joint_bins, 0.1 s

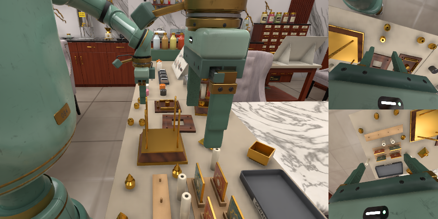R joints 108 28 -111 111 -107 86 -126, 399 -99 257, 0 0 -100, 0 100 0, 110. L joints 54 72 -83 130 88 -90 88, 293 302 119, 0 0 -100, 0 100 0, 50. Torso joints 455. Base. Camera 325 -337 386, 7 89 -44, 100 -7 2

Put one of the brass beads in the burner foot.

128 128 128 128 128 128 128 255 122 125 126 122 118 135 125 110 128 128 128 128
